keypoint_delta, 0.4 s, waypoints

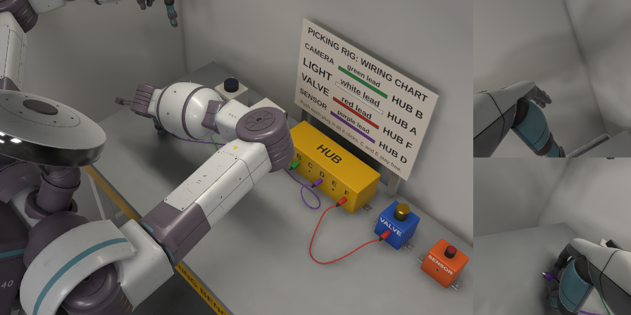R -222 1210 1225, 0 100 1, 41 -1 91, 0, tips 24 42 132, 27 70 135, 9 55 83. L -244 932 1465, 1 100 1, 66 0 -75, 119, tips 22 14 152, 30 -130 154, 6 -130 154. Base. Camera 1209, 0 74 67, 100 0 0

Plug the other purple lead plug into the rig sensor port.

R498494499500500498500500498t501507498i501494497m500500497 L499501501500500498502501500i500500500m500500500 B500500500
